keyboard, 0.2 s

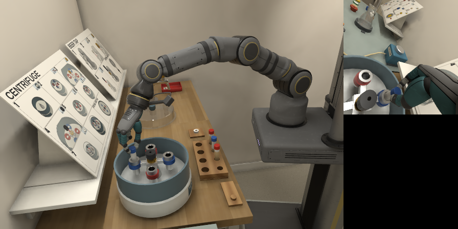R -146 395 560, -3 100 -3, -66 -4 -75, 7, tips 13 25 104, 13 52 105, 5 38 53. Base. Camera 563, -4 47 88, 100 9 0

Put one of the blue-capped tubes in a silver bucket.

> f6 x7
